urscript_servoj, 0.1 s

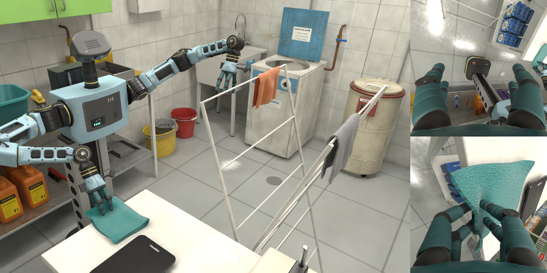R joints 103 78 -119 140 42 -68 82, 444 -266 876, 59 -8 -81, 80 -12 59, 4, tips 19 -12 130, 19 8 132, -19 15 133, -19 -6 132. L joints 143 56 -129 54 -52 112 -78, 467 450 1155, 3 -33 -94, 22 -92 33, 112, tips 19 66 131, 19 -66 131, -19 -66 131, -19 66 131. Torso joints 632. Camera 1311 -775 1701, -54 69 -48, 78 63 2
servoj([1.7944, 1.3587, -2.0760, 2.4454, 0.7325, -1.1941, 1.4376]) # right
rq_move(245) # right
set_thumb([0.019, -0.012, 0.130]) # right
set_index([0.019, 0.008, 0.132]) # right
set_middle([-0.019, 0.015, 0.133]) # right
set_ring([-0.019, -0.006, 0.132]) # right
servoj([2.4897, 0.9834, -2.2535, 0.9383, -0.9019, 1.9461, -1.3652]) # left
rq_move(0) # left
set_thumb([0.019, 0.066, 0.131]) # left
set_index([0.019, -0.066, 0.131]) # left
set_middle([-0.019, -0.066, 0.131]) # left
set_ring([-0.019, 0.066, 0.131]) # left
set_torso([0.632])

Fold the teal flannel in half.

servoj([1.7975, 1.3573, -2.0739, 2.4390, 0.7520, -1.1937, 1.4264]) # right
rq_move(255) # right
set_thumb([0.019, -0.002, 0.126]) # right
set_index([0.019, -0.014, 0.120]) # right
set_middle([-0.019, -0.011, 0.121]) # right
set_ring([-0.019, 0.016, 0.120]) # right
servoj([2.4883, 0.9811, -2.2532, 0.9355, -0.9011, 1.9467, -1.3657]) # left
